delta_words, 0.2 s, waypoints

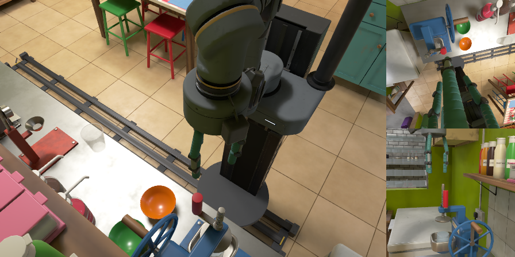R 35 486 298, -1 100 0, -99 -1 10, 75. Camera 1853, 0 80 60, 100 -1 0

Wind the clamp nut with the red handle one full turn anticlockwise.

done
